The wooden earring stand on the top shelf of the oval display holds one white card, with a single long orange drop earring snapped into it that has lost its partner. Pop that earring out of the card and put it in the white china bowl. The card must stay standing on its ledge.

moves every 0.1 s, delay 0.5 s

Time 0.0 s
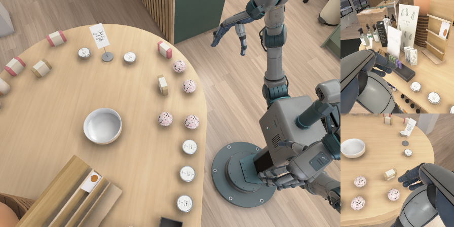C565 R552671393494586449419526553093t515490622i521603619m504605623r487605619l472601598e610698431 L570662289459587528560503580093t515510622i521397619m504395623r487394619l472398598e638696266

hold
R500498500 L500498500
R500493500e500493500 L500493500e500493500
R500487500e500486501 L500487500e500486499
R500481500e500481501 L500481500e500481499
R501476500e501477496 L500476500e499478504
R500474500e501476493 L500474500e499476505
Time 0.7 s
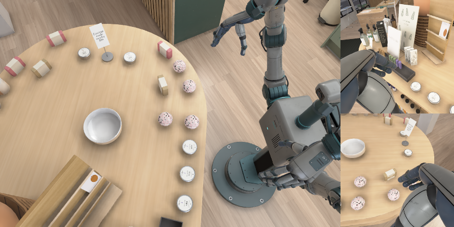C565 R552671393494586449419526553093t515490622i521603619m504605623r487605619l472601598e610698431 L570661289459587528560503580093t515510622i521397619m504395623r487394619l472398598e638696267

R500477500e500478497 L500477500e500478502
R500478500e500479498 L500479500e500479501
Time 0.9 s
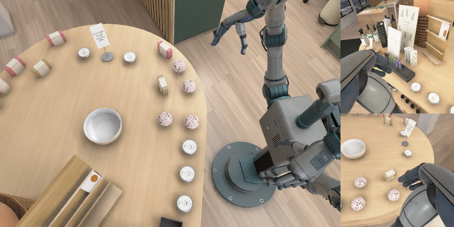C565 R552668393494586449419526553093t515490622i521603619m504605623r487605619l472601598e610695431 L570658289459587527560503580093t515510622i521397619m504395623r487394619l472398598e638693267

R500480500e500480501 L500480500e500480499
R500480500e500480502 L500480500e500480499
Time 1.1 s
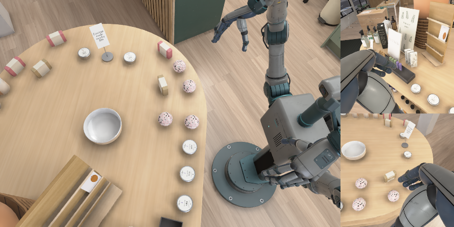C565 R552664393494586449419526553093t515490622i521603619m504605623r487605619l472601598e610693431 L570655289459587528560503580093t515510622i521397619m504395623r487394619l472398598e638691267

R500480500e500480502 L500480500e500480499
R500479500e500479499 L500479500e500479501
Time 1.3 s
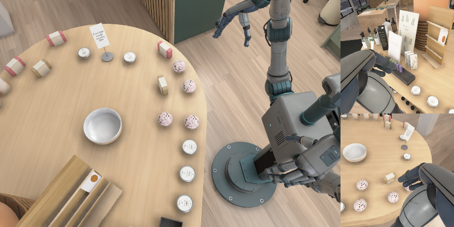C565 R552657393494586449419526553093t515490622i521603619m504605623r487605619l472601598e610685429 L570648289459587527560503580093t515510622i521397619m504395623r487394619l472398598e637684268

R500479500e500480500 L500480500e500480500
R500480500e500480501 L500480500e500480499
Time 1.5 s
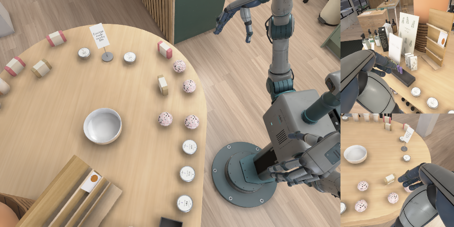C565 R552653393494586449419526553093t515490622i521603619m504605623r487605619l472601598e610681429 L570643289459587527560503580093t515510622i521397619m504395623r487394619l472398598e637679269

R500480500e500480501 L500480500e500480499
R500479500e500479500 L500479500e500479500
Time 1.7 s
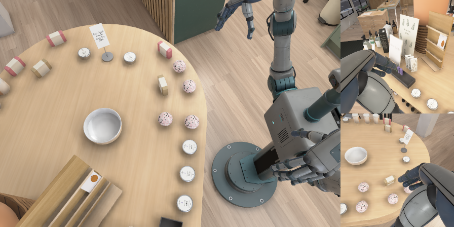C565 R552648393494586449419526553093t515490622i521603619m504605623r487605619l472601598e610676429 L570639289459587527560503580093t515510622i521397619m504395623r487394619l472398598e637675268

R500482500e499481503 L500481500e501480497
R500487500e498485509 L500487500e502484492
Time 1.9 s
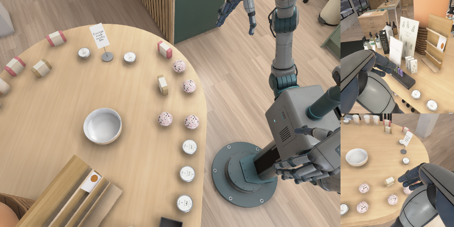C565 R552644393494586449419526553093t515490622i521603619m504605623r487605619l472601598e610672429 L570635289459587527560503580093t515510622i521397619m504395623r487394619l472398598e637670268

R500494500e499492507 L500494500e501491494
hold
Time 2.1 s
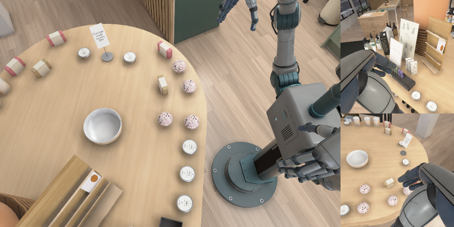C565 R552640393494586449419526553093t515490622i521603619m504605623r487605619l472601598e610667429 L570630289459587527560503580093t515510622i521397619m504395623r487394619l472398598e637666268

hold
hold
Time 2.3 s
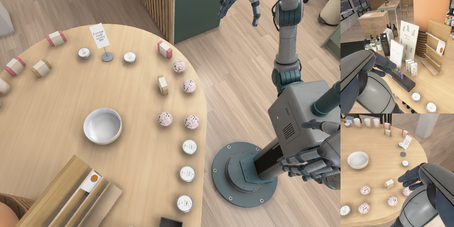C565 R552635393494586449419526553093t515490622i521603619m504605623r487605619l472601598e610663429 L570626289459587528560503580093t515510622i521397619m504395623r487394619l472398598e637661268

hold
hold
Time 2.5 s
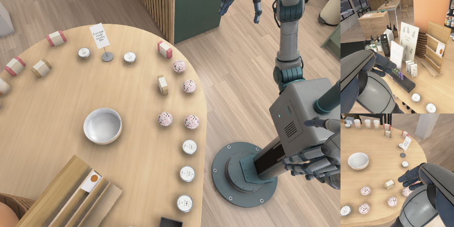C565 R552634393494586449419526553093t515490622i521603619m504605623r487605619l472601598e610661431 L570624289459587527560504580093t515510622i521397619m504395623r487394619l472398598e638659266

Li499500500m500503500
Li498500500m500515501r500513503l500504502
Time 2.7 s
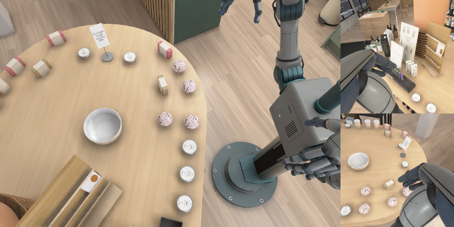C565 R552634393494586449419526553093t515490622i521603619m504605623r487605619l472601598e610661431 L570625289459587528560503580093t515510622i521397619m504395623r487394619l472398598e638659266

Li496500500m500546490r500539500l501523507
Li495500500m501557474r502564478l505550499
Lm503548465r503556462l509558479
Lr503533461l508542471
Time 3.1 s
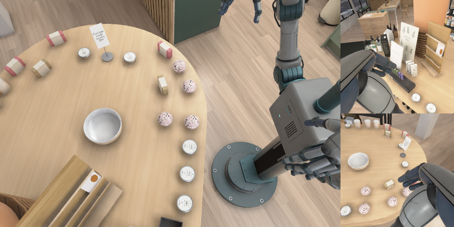C565 R552634393494586449419526553093t515490622i521603619m504605623r487605619l472601598e610661431 L570624289459587528560503580093t515510622i521397619m504395623r487394619l472398598e638659266

Lr501510480l505520474
Lm500503495r501503491l502505490
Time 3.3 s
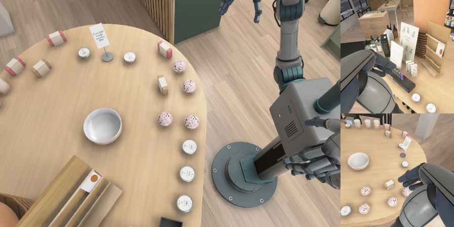C565 R552634393494586449419526553093t515490622i521603619m504605623r487605619l472601598e610661431 L570624289459587528560503580093t515510622i520397619m504405624r487402621l472401600e638659266

Lr501501496l502501497
Rt511507502i500505498m500502500 Lr501501497l502501497
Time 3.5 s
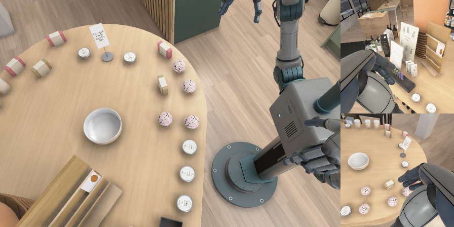C565 R552634393494586449419526553093t515490622i521603619m504605623r487605619l472601598e610661431 L570624289459587528560503580073t515510622i517397619m505448607r489448611l474436604e638659266

Rt540529500i502515493m500511497r499505498l499501499
Rt558559485i504527483m500529488r498513494l497506496 Lr500501498
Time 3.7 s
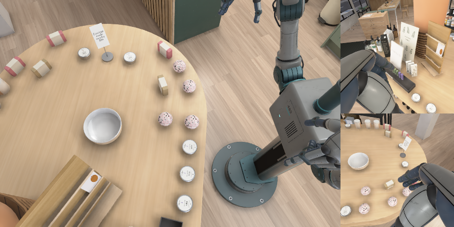C565 R552634393494586449419526553093t515490622i521603619m504605623r487605619l472601598e610661431 L570624289459587527560503580066t515510622i515397619m506462590r491467584l479463582e638659266

Rt546581465i505531476m500535481r496528482l493512490 Ll501500498
Rt504585454i504521482m501527482r496528478l491514488
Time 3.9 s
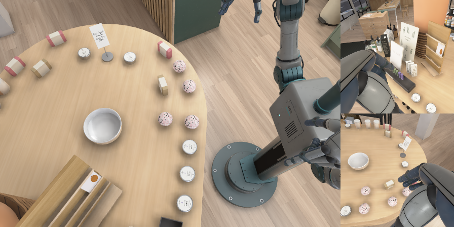C565 R552634393494586449419526553093t515490622i521603619m504605623r487605619l472601598e610661431 L570624289459587527560503580065t515510622i515397619m506463588r491468581l480467575e638659266

Rt481559465i502510489m501517486l492513487
Rt483525486i500501498m500507493l496504496
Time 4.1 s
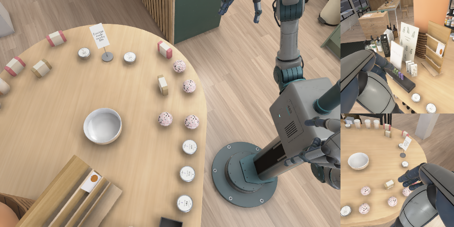C565 R552634393494586449419526553093t517491623i521604619m504605623r487605619l472601598e610661431 L570624289459587527560503580065t515510622i515397619m506464587r492468580l481467574e638659266

Rt491507498i500496504m500501499r499504494l498502498
Rt499500500i498481514m500488509r500499500l500499501
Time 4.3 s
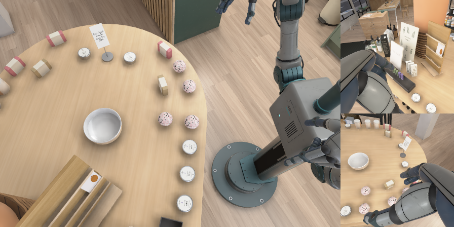C565 R552634393494586449419526553080t567530617i524625608m504625616r486615615l470605596e610661431 L570624289459587527560503580065t515510622i515397619m506464587r492469579l481468572e638659266

Rt502498501i498464516m500469517r502480513l502490507
Rt502497502i497459511m500458514r503460518l504475513
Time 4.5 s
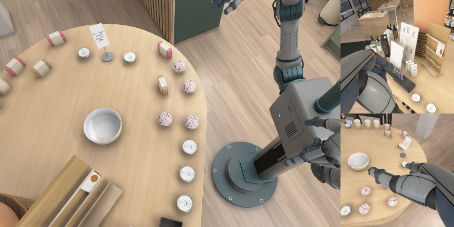C565 R552634393494586449419526553039t574586584i527638595m504643604r483635600l463615588e610661431 L570624289459587527560503580065t515510622i515397619m506464587r492469578l481468571e638659266

Rt503496503m500462507r503454512l505468511
Rt501497503m500477501r502468503l504473505
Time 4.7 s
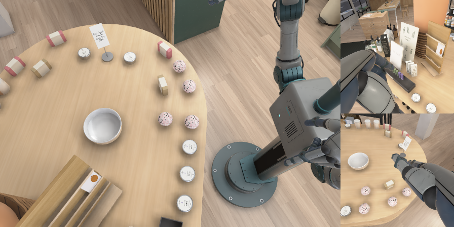C565 R552634393494586449419526553028t561600577i527639594m504648599r483639596l461618584e610661431 L570624289459587527560503580065t515510622i515397619m506464587r492469578l481468571e638659266

Rt502498500i500493499m500487499l502484501
Rt502499500i500496499m500494499r500494499
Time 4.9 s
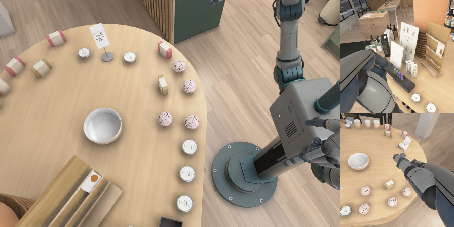C565 R552634393494586449419526553019t561600577i526627604m504640606r483639596l461617585e610661431 L570624289459587527560503580065t515510622i515397619m506464587r492469578l481468571e638659266

Rl501495499 Lt500496500i500503501
R494506497501499501500 L496503500501501500500t500488500i500511503
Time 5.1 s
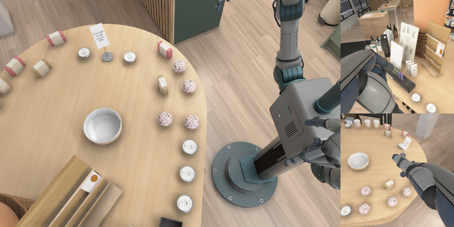C565 R552634393494586449419526553000t563598578i524599611m504611617r485611611l464601595e610661431 L570624289459587527560503580065t515510622i515397619m506464587r492469578l481468571e638659266

R487513493502498502500 L490506500502502500500t500488500
R477522488504496503500e486510510 L481511499504503501500t500490499i500509502
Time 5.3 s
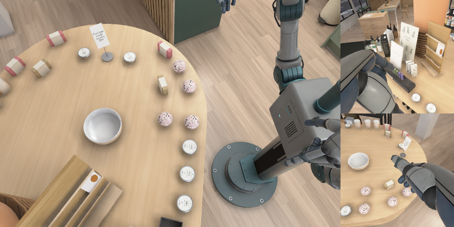C565 R552634393494586449419526553000t563596580i523592611m505597617r486590612l466583598e610661431 L570624289459587527560503580065t515510622i515397619m506464587r492469578l481468571e638659266

R469530484506495504500 L474515499506504502500t500490493i499509495
R464536481507494504500 L469518498507505502500t500489486i501514483
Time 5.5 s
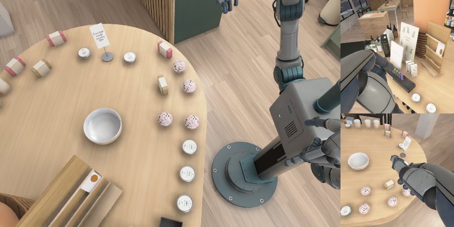C565 R552634393494586449419526553000t564596580i523589610m505593616r486588611l466580598e610661431 L570624289459587527560503580065t515510622i515397619m506464587r492469578l481468571e638659266

R464537480507494505500 L466520498507506503500t501488486i501511484
R464537480507494505500e471520505 L465522498507507504500t501489489i501509489e479522477
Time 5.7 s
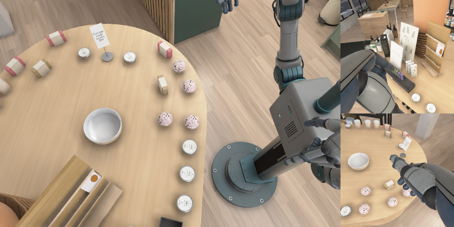C565 R551635392494586449419525553000t565596580i523589610m505593616r486587611l467577597e609662432 L569625289459587528561503579058t515505622i515401620m506464587r492469578l481468571e637660266

R464537481506494505500e471521502 L466522497507508505500t501489494i501510497e480525477
R464537480506494505500e474520500 L466522496507508506500t501489497i501510499e483525479
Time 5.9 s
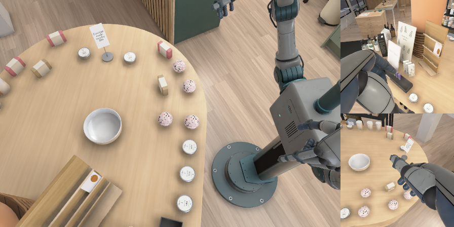C565 R545641390493588453416521551000t565596580i523589610m505593616r486587611l467577596e604666435 L564628290459585532563501578045t515496621i515409622m506464587r492469578l481468571e633663262

R464537480507494505500e477519498 L466522495507507506500t500497500i500503499e486525481
R465537480507494505500e478518496 L467522494507507506500t501491497i502509496m500501498r500500497l501500497e487525483
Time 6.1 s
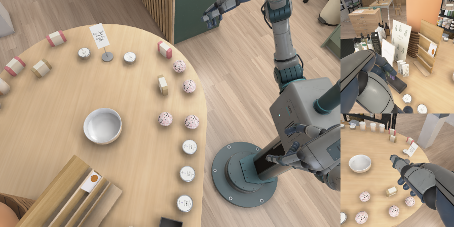C565 R537649385493590458414515548000t565596580i523589610m505593616r486587611l467577596e598670437 L557631289459583538566498575032t516488612i515419612m506464587r492469578l481468571e630666258

R465538480507494506500e478519495 L467522494507508506500t500499500i500504500m500499500r500499500l501500500
R465537480506494506500e480518494 L466522494507508506500t500499500m500499501
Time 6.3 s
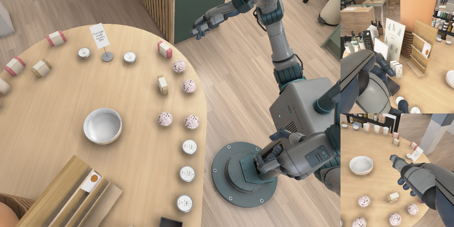C565 R530657381491592462411510544000t565596580i523589610m505593616r486587611l467577596e591674437 L550636289459579545570496571022t516481606i516423606m506464587r492469578l481468571e625671253

R464538480506494505500e480518492 L466522494507507507500t500502500i500501500m500499501r500500501l501500501
R464538481507494505500e481517489 L466522493506507507500t501491496i502511495m500501497r500501497l501500498
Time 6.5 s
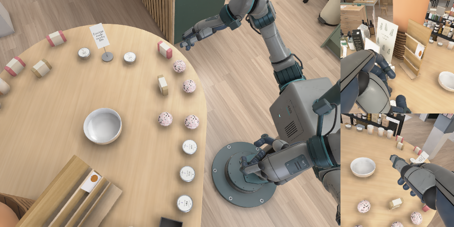C565 R522665377489594466409504541000t565596580i523589610m505593616r486587611l467577596e586678436 L542641289458575551574496567013t517475604i517430606m506464587r492469578l481468571e622676249

R464538480507494506500e482517488 L466522492507506507500t500499499i500502499m500500501r500501500l501500500
R465537481506495506500e483517487 L467522492507506508500t500501501i499497502m500500501l500500501
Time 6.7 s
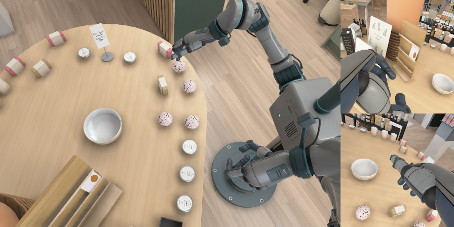C565 R514673373487595471407499537000t565596580i523589610m505593616r486587611l467577596e581682435 L535645287458571557578496562008t517472603i518433604m506465586r492469577l481468570e619682246

R465537481506495505500e483517485 L467523493507505508500r499500501
R464538480507494505500e484517483 L466523493507505508500
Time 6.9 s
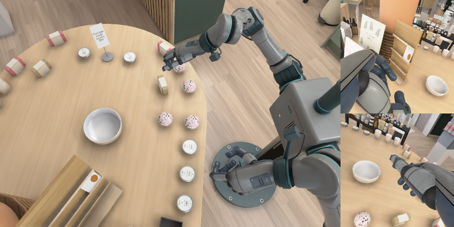C565 R506681369485596475405493532000t565596580i523589610m505593616r486587611l467577596e577686433 L528650286459566563582497557008t517472604i518434605m506464586r492468578l482468571e617687243

R464538480507494506500e485516481 L466522492507504508500
R464538481506494506500e486517480 L466523492507503509500i500499500
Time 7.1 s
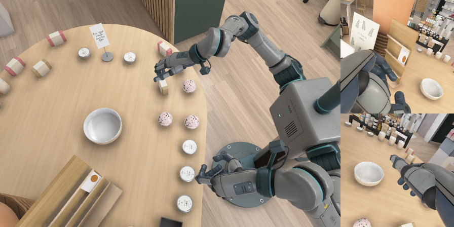C565 R498689365482596480404488527000t565596580i523589610m505593616r486587611l467577596e573689430 L520654285459561568585499552001t518468602i519440602m506464585r492469577l482468569e615692241

R464539481506494505500e487517478 L467523493508502509500
R465537482507495505500e488517475 L467522493508501509500
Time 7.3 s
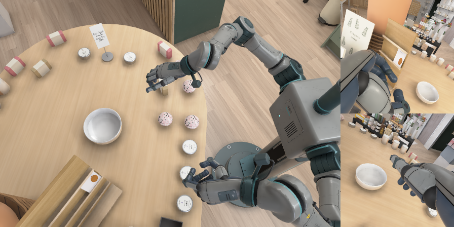C565 R492695362480596483404484523000t565596580i523589610m505593616r486587611l467577596e571691429 L515658284459557571587500549004t517469603i518437604m506464586r492469578l482468570e614694240

R466537483507495506500 L467522494508500510500
R468536486505496505500 L467523495508498510500
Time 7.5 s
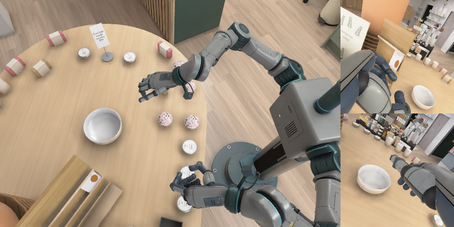C565 R482705356477597488404479516000t565596580i523589610m505593616r486587611l467577596e566696423 L506663282459549577589504545007t517471604i518434605m506464587r491469578l481468571e611701239

R469534489502498503500 L467523495507496510500
R470532491501499502500 L470520496507495509500
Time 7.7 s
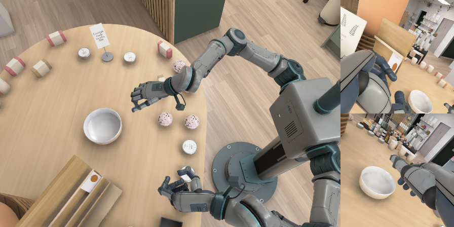C565 R474713352474596492404475511000t565596580i523589610m505593616r486587611l467577596e563700418 L498668281458542580590507543007t517471604i518434605m506464587r491469578l481468571e608705239

R471532492501499502500 L473518497507495508500
R475527494501499502500 L479514497505495506500
